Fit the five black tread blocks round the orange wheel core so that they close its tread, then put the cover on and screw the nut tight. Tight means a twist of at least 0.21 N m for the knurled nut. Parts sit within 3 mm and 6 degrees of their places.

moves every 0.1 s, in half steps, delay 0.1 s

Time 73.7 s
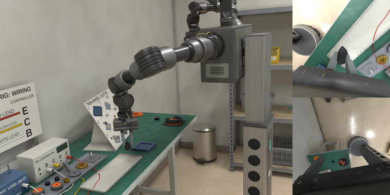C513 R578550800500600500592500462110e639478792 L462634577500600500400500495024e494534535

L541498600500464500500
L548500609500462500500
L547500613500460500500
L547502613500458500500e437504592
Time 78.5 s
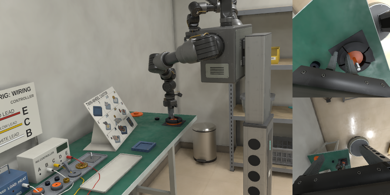C513 R578550800500600500592500462110e639478792 L524653727500600500534500406024e505554677

hold
L500500500500500500514
L500500500500500500509
hold
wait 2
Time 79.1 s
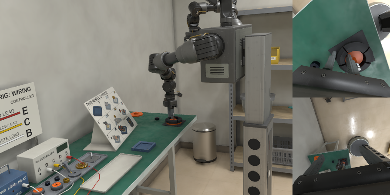C513 R578550800500600500592500462110e639478792 L524653727500600500534500406033e505554677

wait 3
L500478500
L498452498
L491422495500496500500
L484410484500492500519
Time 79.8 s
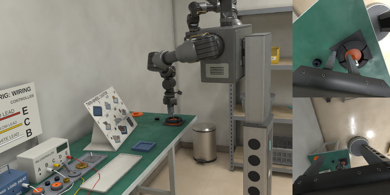C513 R578550800500600500592500462110e639478792 L524647727500600500534500406033e504551677

L458422466500488500500
L432446448500488500500
L410474435498488500500e430464436
L405488430498488498500
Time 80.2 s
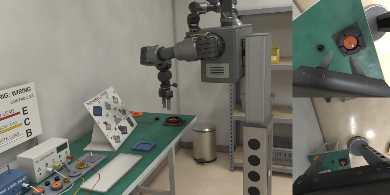C513 R578550800500600500592500462110e639478792 L515634721500600501540501409052e494542671

L403500424498490498500e436478425
L403502424500490500500
L405502424500490500500
L407502425500490500500
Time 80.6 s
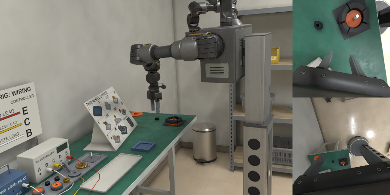C513 R578550800500600500592500462110e639478792 L496634706500600500547500412052e481538656

L411500429500490500500
L414498436500490500500
L430498450500492500500
L450500465
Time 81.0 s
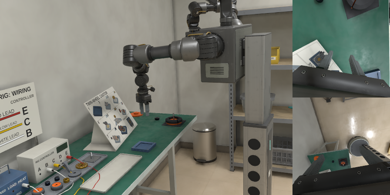C513 R578550800500600500592500462110e639478792 L479634693500600500553500415052e473537641

L474502480
hold
hold
hold
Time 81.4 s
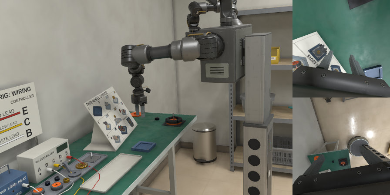C513 R578550800500600500592500462110e639478792 L475634690500600500553500415052e471537636

hold
B500500497
L500500500500498500500 B501500489
B503500476
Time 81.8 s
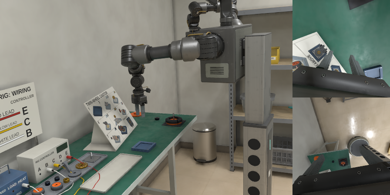C513 R578550800500600500592500461110e639478792 L475634690500600500553500415052e471537636

L502498502 B505500462
R504502503 B506500449
R506502503 L503498505 B508500438
B509499430
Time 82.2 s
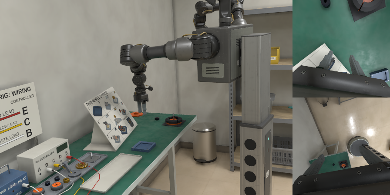C513 R594550804500600500587500452110e650478790 L478634706500600500544500410052e469537650

L502500502 B510499423
L500500500500502500500 B510499419
R502498498 L500500500 B511499415
Le503492506 B511499415
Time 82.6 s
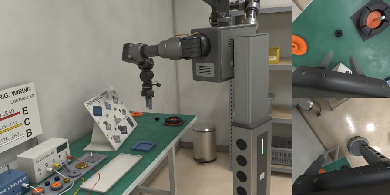C513 R624550806500600500575500434110e676478781 L491634735500600500524500403052e469537681

B511499416
R500500500 B510499421
B509499428
B508499437
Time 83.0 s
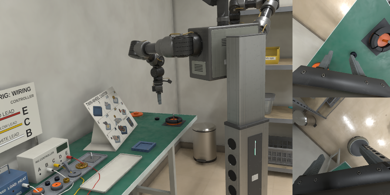C513 R655550801500600500559500419110e701478765 L510634762500600500501500400052e477536714

B507500447
L496500497 B506500461
R496498499 B504500473
L496500497 B502500487
